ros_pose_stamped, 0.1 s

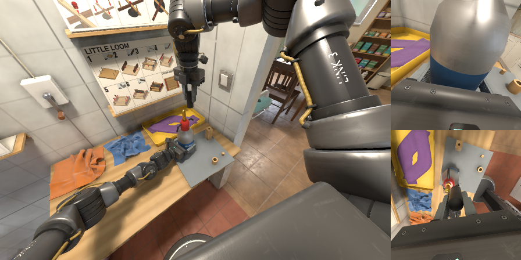R 590 -190 375, -1 0 -100, -78 -62 0, 29. L 615 -175 65, 46 -87 -17, -89 -46 0, 92. Base. Head -22 45. Camera 126 -30 668, 66 -26 -70, -37 -93 0
right_pose: {position: {x: 0.5900, y: -0.1897, z: 0.3747}, orientation: {x: 0.900, y: -0.436, z: -0.003, w: 0.001}}
right_gripper: {position: 0.0293}
left_pose: {position: {x: 0.6154, y: -0.1746, z: 0.0646}, orientation: {x: 0.653, y: -0.395, z: 0.552, w: 0.335}}
left_gripper: {position: 0.0916}
base: {forward: 0.0000, left: 0.0000, turn_left: 0.000}
head: {pan: -0.379, tilt: 0.781}

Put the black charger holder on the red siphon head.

right_pose: {position: {x: 0.6050, y: -0.1700, z: 0.3679}, orientation: {x: 0.904, y: -0.427, z: -0.001, w: 0.000}}
right_gripper: {position: 0.0237}
left_pose: {position: {x: 0.6162, y: -0.1745, z: 0.0635}, orientation: {x: 0.655, y: -0.396, z: 0.551, w: 0.333}}
left_gripper: {position: 0.0800}
head: {pan: -0.381, tilt: 0.780}
